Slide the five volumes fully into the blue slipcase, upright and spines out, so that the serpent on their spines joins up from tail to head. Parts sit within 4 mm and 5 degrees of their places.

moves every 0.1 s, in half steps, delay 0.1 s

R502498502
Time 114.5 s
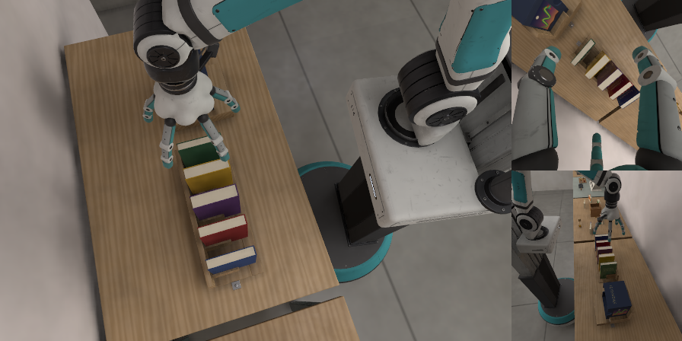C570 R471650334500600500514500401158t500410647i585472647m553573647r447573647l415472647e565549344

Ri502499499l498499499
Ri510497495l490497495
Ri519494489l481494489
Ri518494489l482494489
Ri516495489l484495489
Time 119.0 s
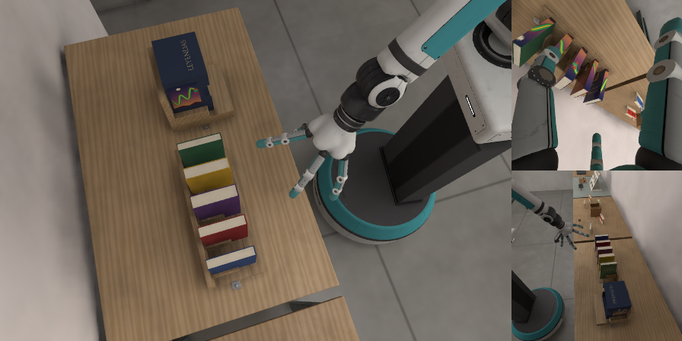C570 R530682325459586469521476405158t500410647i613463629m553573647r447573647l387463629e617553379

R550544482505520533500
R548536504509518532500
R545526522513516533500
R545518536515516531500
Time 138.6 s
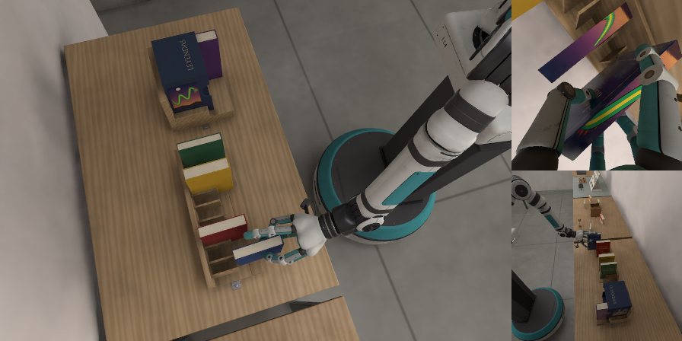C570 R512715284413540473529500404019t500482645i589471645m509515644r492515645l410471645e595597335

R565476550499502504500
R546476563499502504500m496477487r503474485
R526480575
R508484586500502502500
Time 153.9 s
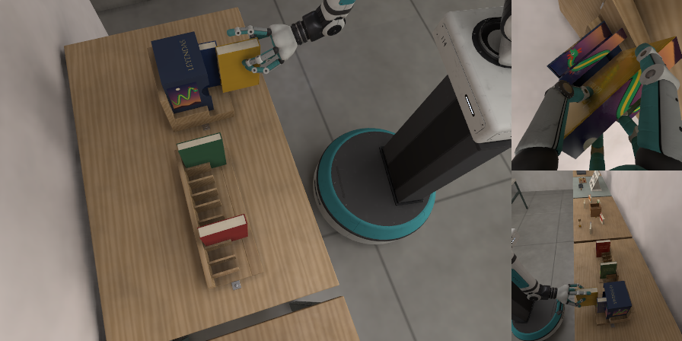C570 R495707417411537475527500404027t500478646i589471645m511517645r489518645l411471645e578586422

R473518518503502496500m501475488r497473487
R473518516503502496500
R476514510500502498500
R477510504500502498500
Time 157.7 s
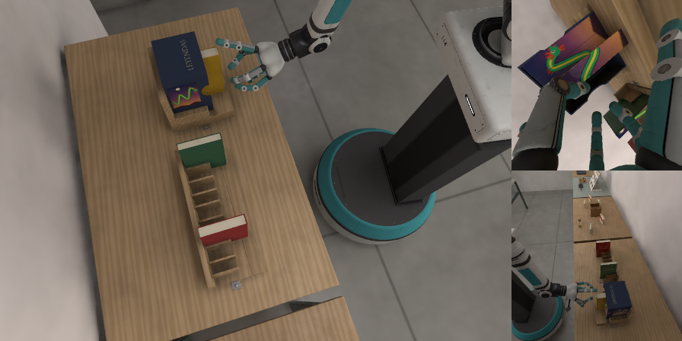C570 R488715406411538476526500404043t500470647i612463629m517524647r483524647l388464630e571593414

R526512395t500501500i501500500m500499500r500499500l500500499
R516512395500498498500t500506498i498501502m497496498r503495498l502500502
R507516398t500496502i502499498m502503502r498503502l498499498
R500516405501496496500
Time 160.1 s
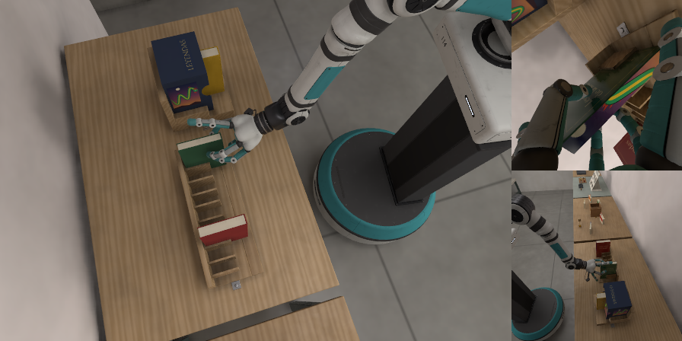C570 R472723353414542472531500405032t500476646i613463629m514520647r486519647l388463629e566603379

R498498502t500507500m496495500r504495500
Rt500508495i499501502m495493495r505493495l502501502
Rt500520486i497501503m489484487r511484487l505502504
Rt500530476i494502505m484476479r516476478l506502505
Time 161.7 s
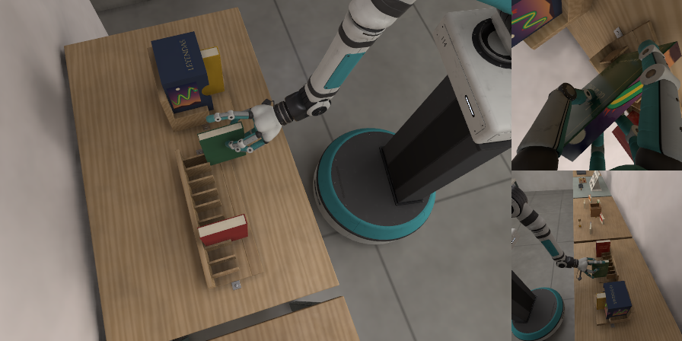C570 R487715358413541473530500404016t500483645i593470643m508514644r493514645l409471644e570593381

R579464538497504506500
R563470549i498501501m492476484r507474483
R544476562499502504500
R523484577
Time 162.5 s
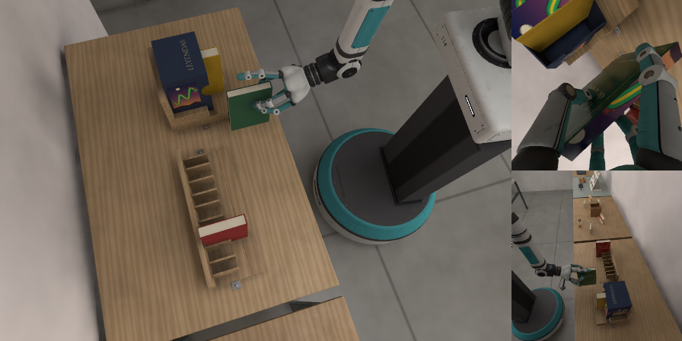C570 R502707386411538475527500404016t500482645i590471645m508514644r493514645l411471645e575583398

R478494604
R481492590
R485494577t500530477m495476485r504474484
R491496553
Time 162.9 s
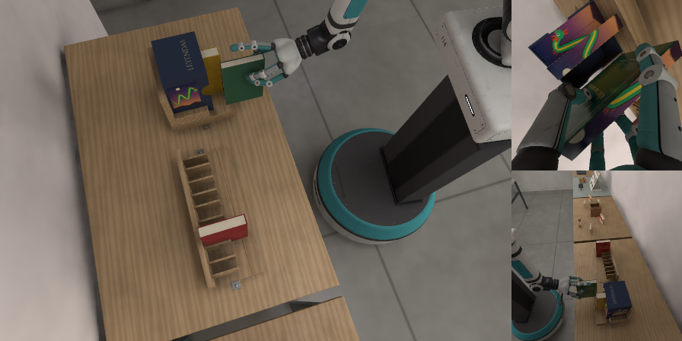C570 R498707407411538475527500404016t500482645i590471645m508513645r493513645l411471645e577584414

R496496524
R501496504
hold
Rm496476486r503474484
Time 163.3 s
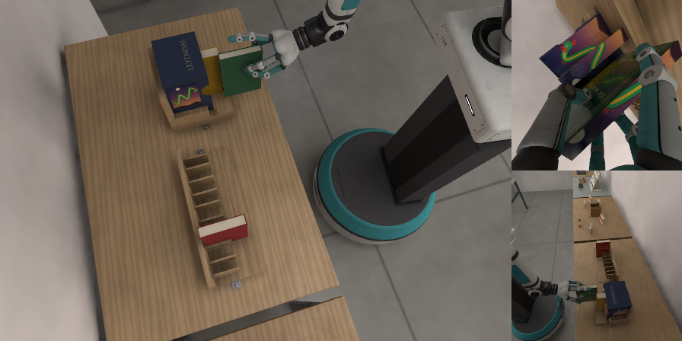C570 R497707411411538475527500404016t500482645i590471645m508513645r493513645l411471645e578585419

R502496500500500502500
R500498502
R491508507500502498500
R480516511501502496500m497476486r502474484
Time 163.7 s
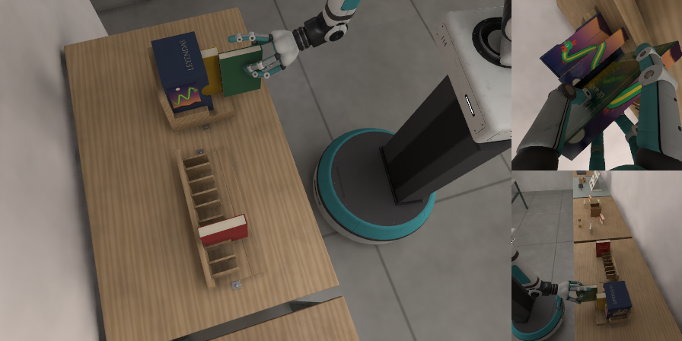C570 R496707412411537475527500404016t500482645i590471645m508513645r492513645l411471645e577585419

R476520512501502496500
R476518512501502496500
R479514507503502496500m498476487r501474485
R478510500503502496500
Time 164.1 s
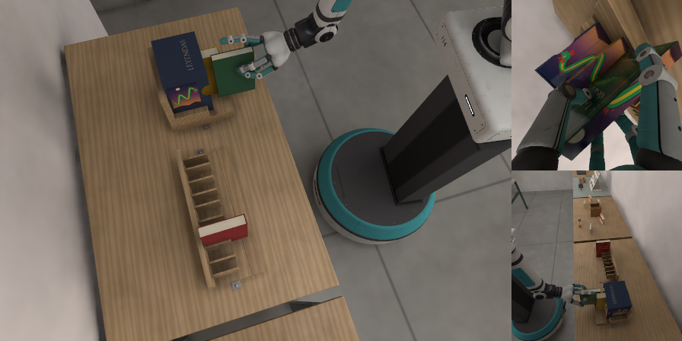C570 R491711414412540476526500403016t500482645i590471645m508513645r492513645l411471645e575588419

R476504496500502498500
R475500494
R471498491t500531476m499476487r499473485
R465498490
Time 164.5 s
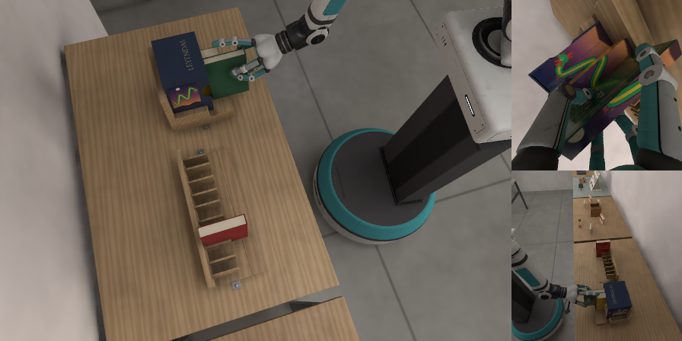C570 R485713413412542477525500403016t500482645i590471645m508513645r492513645l411471645e573591418

R461500489500500502500
R457502489
R456500486499498504500
R454500484499498506500
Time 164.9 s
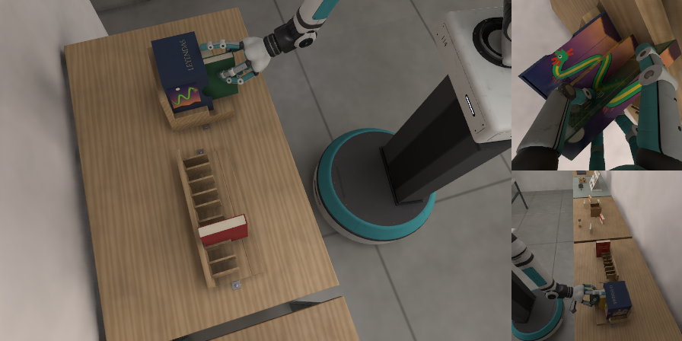C570 R476714410412541477525500403016t500482645i590471645m509513645r492513645l411471645e571594416

R462500487499498506500m500476488r498473486
R469498489
R485496493
Rt500529479m485479482r515478481
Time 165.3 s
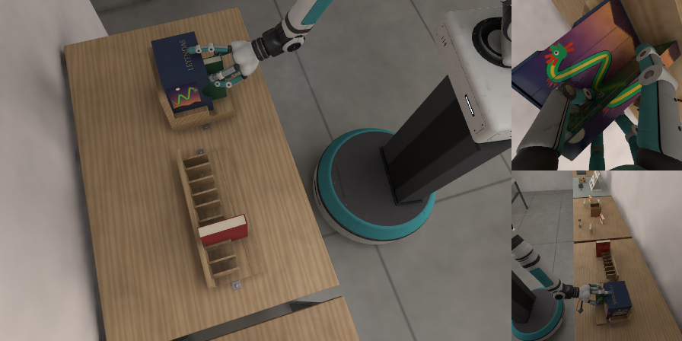C570 R469714408411539475527500404017t500482645i590471645m509513645r492513645l411471645e568598414

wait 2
R494496497t500516491m493488492r506488492
Rt500499500m501499500r499499500
Rm502500500r499500500
Rt500499500r499500500
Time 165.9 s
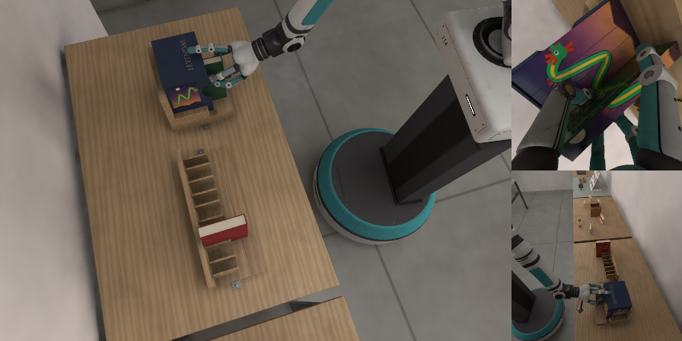C570 R469714408411539476526500403017t500482645i590471645m507514645r493515645l411471645e568598414

Rt500499500m502500500r499500500
Rt500498501r498500500
Rt500495501m503502500r497502500
Rt500494501m503502499r496502499
Rt500494502m503501500
Rt500493502
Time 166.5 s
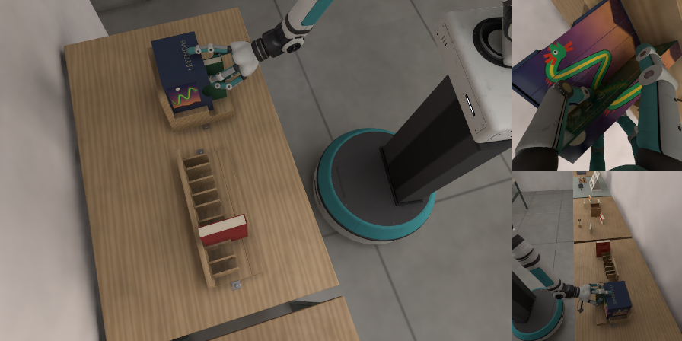C570 R469715408411539476526500403024t500480643i590471645m511517645r490518645l411471645e568598413

R515496505t500488504i509497495m504504501r496504501l491497495
R548494518t500484504i513496492m505506501r495506501l487496492
R577498523t500490502i518494488m505506501r495505501l487495492
R587500515t500499500i514496490r497504501l487496491
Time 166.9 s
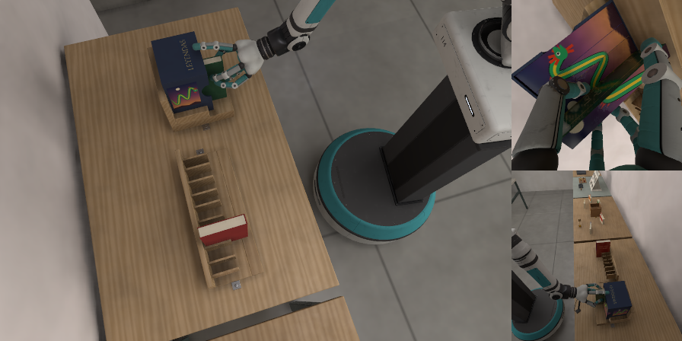C570 R475714410411539476526500404040t500467647i598468640m515521646r485522645l402469641e569597415

R573506486t500505500i510497492m501501501r498501501l489496492
R552512446i507498495l491497492
R533512414
R524510396l498499498
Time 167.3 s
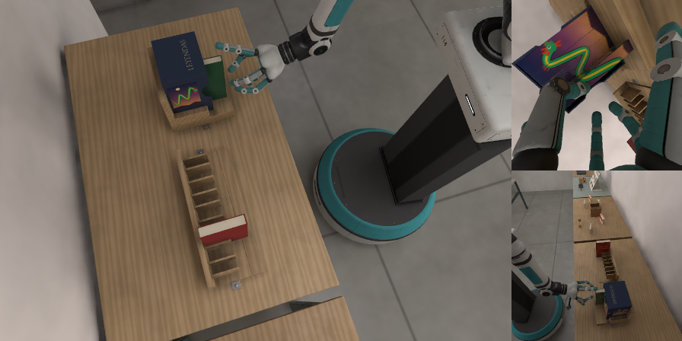C570 R488716404411539475527500404043t500470647i611464631m517523647r483524646l389464631e571593415

R521508390
R525510391l497499498
R528510393l497499497
R528508393500498498500
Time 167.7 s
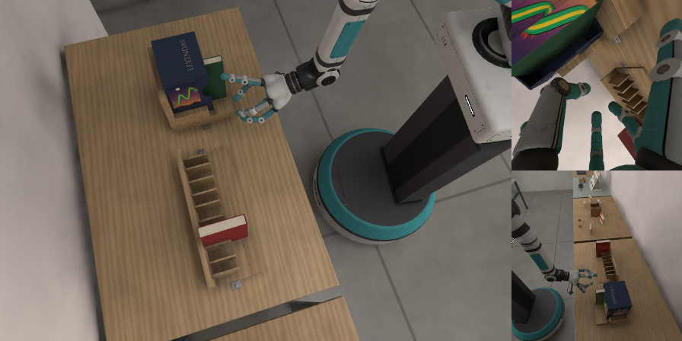C570 R493718381411539475527500404042t500471647i612464629m517523647r483524647l389464631e568594398

R527508391
R527508391500498498500
R527508391
R523504390
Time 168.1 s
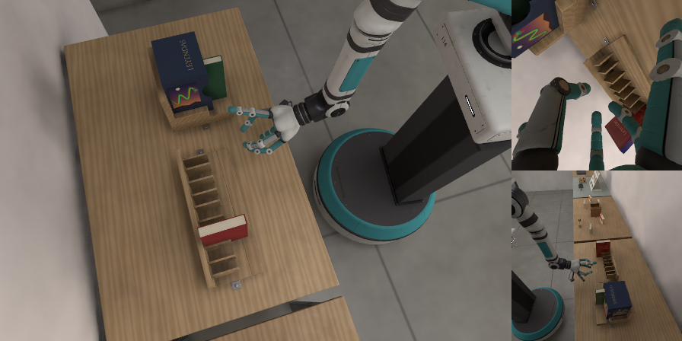C570 R498720357412540475528500404042t500471647i612464630m517523647r483524647l387463629e570595380

R521504390500498498500
R520506392
R524508395500498498500
R528506395
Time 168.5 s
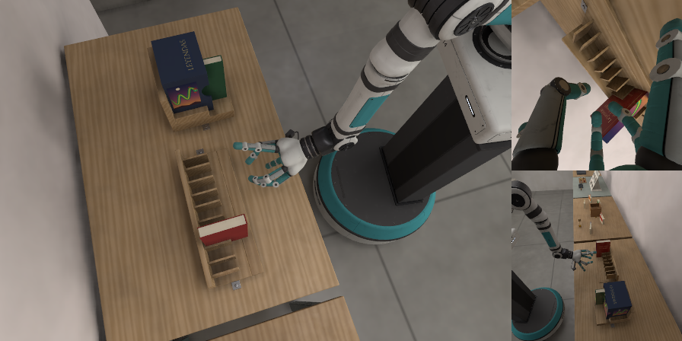C570 R502722333413541474528500404042t500471647i612464630m517523647r483524647l387463629e575596362

R525506399500498498500
R521504402
R519502412500498500500
R517498424500498500500
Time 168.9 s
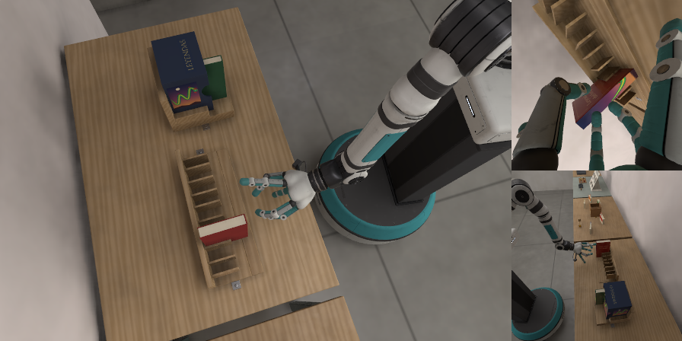C570 R506724314413542473529500404042t500471647i612464630m517523647r483524647l387463629e582599347

R515498448
R508498477
R503498496
hold
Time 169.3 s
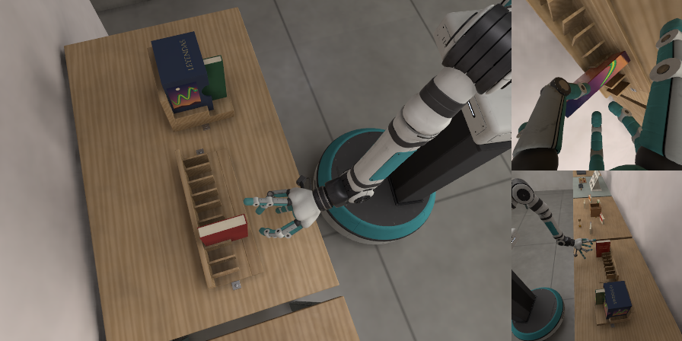C570 R509724302413542473530500405042t500471647i612464630m517523647r483524647l387463629e587600341

hold
R466498494
R431500488
R414500483
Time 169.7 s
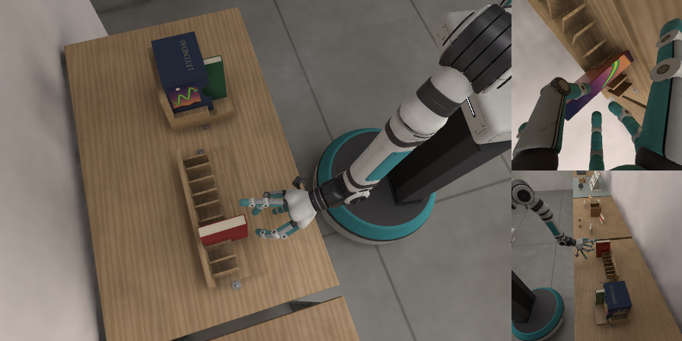C570 R504724301413542473530500405042t500471647i612464630m517523647r483524647l387463629e586601341

R420498482498498500500t500502500m499498500r501499500
R441494488t500506500m497495500r503496500
R466494498t500509500m495493500r505493500
R485494504t500511500m494491500r506491500
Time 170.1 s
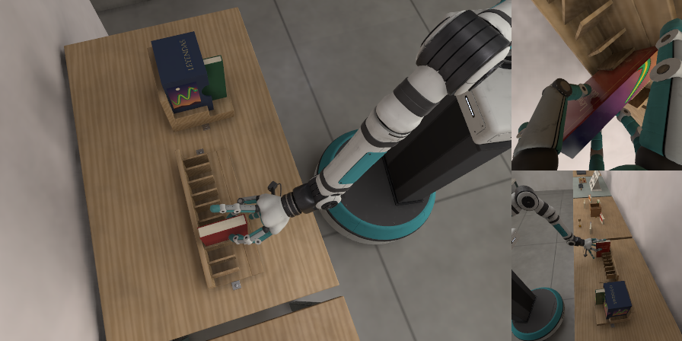C570 R489724297414542472531500405036t500474647i612464630m515521647r484522647l387463629e580607344

Rt500505500m499499500r506491500
Rt500502499m499498499r501499499
Rt500514491i498501502m493488492r507491493l503501503
Rt500526483i494502505m486480486r512482486l506502505
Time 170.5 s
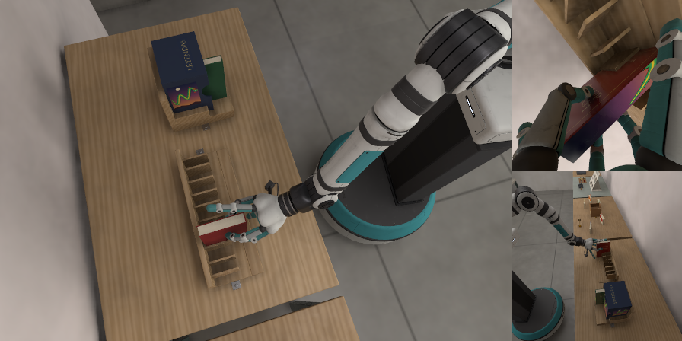C570 R487724298414542472531500405028t500478648i612464630m513519647r488518648l387463629e580607345

Rt500532477m482474480r516476481
R504498503t500531477i494502505r514476482l506502505
Rt500531477i494502505m488474482r513476482l506502505
Ri494502505m490474483r511476483l506502505
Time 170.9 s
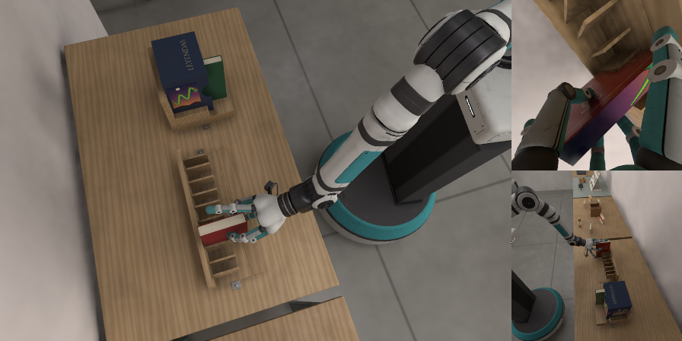C570 R487724298414542472531500405022t500481646i606466635m507517645r491517645l394465635e580607345

Ri494502504r511475483l506502504
R513490504i494502504m491474483l506502504
R529478509i494502504m491473483r510475483l506502504
R548466514i493502504l507502504
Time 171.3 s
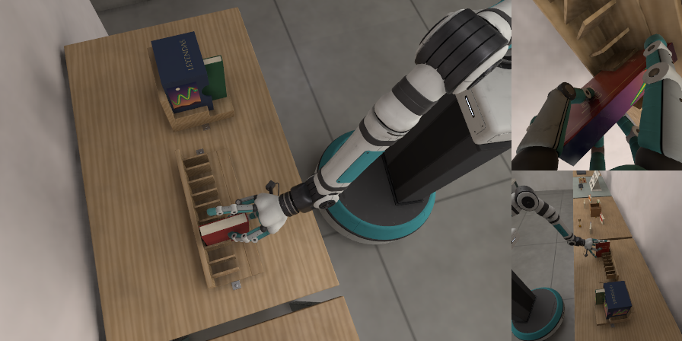C570 R489724298414542472531500405022t500481646i599468640m508517645r492517645l401468640e580607345

R564462519500502502500
R577464523499504504500m492473482r508474483
R583466524499502506500i497501502l503501502
R584470531499502506500i497501501r507474483l503501502
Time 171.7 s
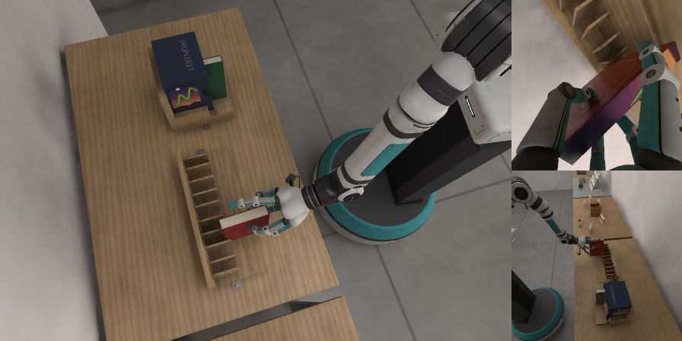C570 R503717302413541473530500404022t500480646i593470643m508517645r491517645l407469643e586597344

R581472536497504506500
R571474547m493473483l501501500
R555478558499502504500i499500500r506474484
R533480570499502504500
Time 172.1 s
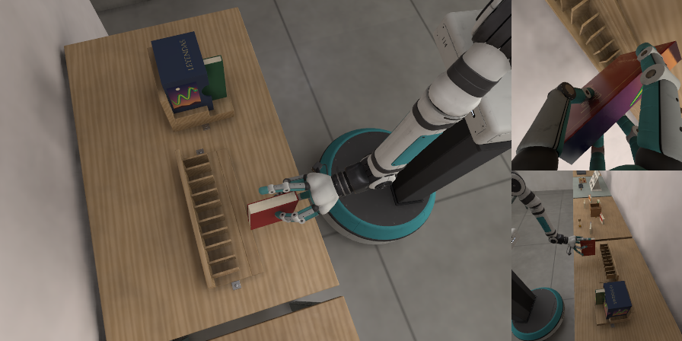C570 R519712310411539474528500404022t500480646i590471645m508516645r491516645l410471645e592589343

R509482581m494473484r505474484l501500500
R493486590
R485490599m495473484
R478494604
